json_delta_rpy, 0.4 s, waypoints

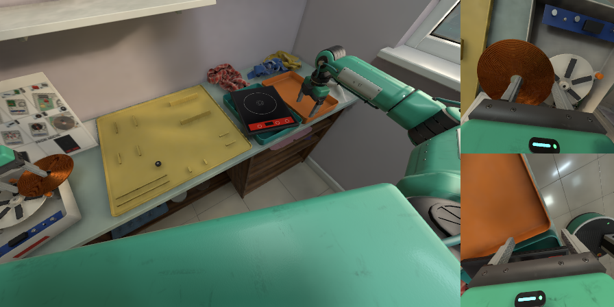R 618 -469 886, 0 0 -100, -100 -7 0, 100. L 441 576 907, 0 -1 -100, -56 83 0, 65. Base. Camera 123 -13 1361, 54 -11 -83, -20 -98 0

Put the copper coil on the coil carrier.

{"right": {"position": {"x": 0.0, "y": -0.2, "z": 0.0}, "rotation": {"roll": 0.0, "pitch": 0.1, "yaw": 0.0}}, "left": {"position": {"x": -44.2, "y": 90.9, "z": -9.0}, "rotation": {"roll": 0.1, "pitch": -0.1, "yaw": 0.1}, "grip": 0.50}, "base": {"forward": -0.2, "left": 0.0, "turn_left": 0.0}}
